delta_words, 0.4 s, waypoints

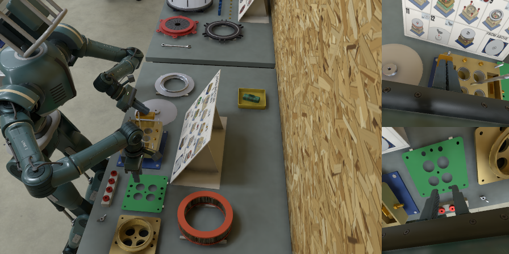R -201 1068 888, 0 100 0, -13 0 -99, 26. L -199 1054 1224, 76 64 -8, -10 0 -99, 2. Base. Camera 2019, -1 68 73, 100 1 0

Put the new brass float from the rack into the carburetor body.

R right 0 L left 6 down 12 near 14 tipaway 0 open 1 B500500500
